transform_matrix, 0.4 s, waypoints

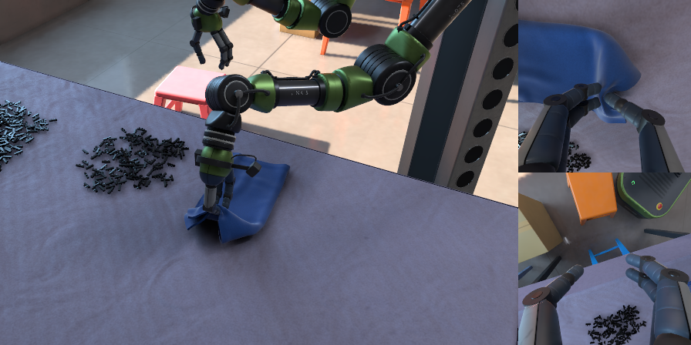R 560 -236 853, -9 13 -99, -56 81 16, 60, tips 0 -39 146, 12 38 146, -12 38 147. L 708 297 806, -1 -2 -100, 61 79 -2, 3, tips 0 8 142, 12 -13 146, -12 -11 145. Camera 927 1075 1536, -29 -73 -62, -94 35 3
right matrix: -0.820 -0.565 -0.092 0.560 -0.572 0.810 0.129 -0.236 0.001 0.158 -0.987 0.853; gripper: 0.060; thumb: 0.000 -0.039 0.146; index: 0.012 0.038 0.146; middle: -0.012 0.038 0.147
left matrix: -0.789 0.614 -0.006 0.708 0.614 0.789 -0.024 0.297 -0.010 -0.022 -1.000 0.806; gripper: 0.003; thumb: 0.000 0.008 0.142; index: 0.012 -0.013 0.146; middle: -0.012 -0.011 0.145

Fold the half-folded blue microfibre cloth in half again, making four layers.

right matrix: -0.820 -0.564 -0.094 0.561 -0.572 0.810 0.130 -0.236 0.003 0.160 -0.987 0.852; thumb: 0.000 -0.040 0.146
left matrix: -0.790 0.613 0.008 0.702 0.613 0.790 -0.006 0.291 -0.010 0.000 -1.000 0.814; gripper: 0.000; thumb: 0.000 -0.002 0.137; index: 0.012 0.000 0.141; middle: -0.012 0.000 0.140
